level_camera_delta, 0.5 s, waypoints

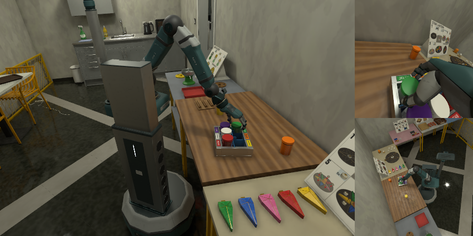R 284 597 937, 23 95 21, 68 0 -73, 61, tips 15 8 124, 22 85 125, 4 85 126. Base. Camera 691, -3 50 87, 100 6 0

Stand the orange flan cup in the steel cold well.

R506461496500500500499t500500500i500500500m500500500 B500500500
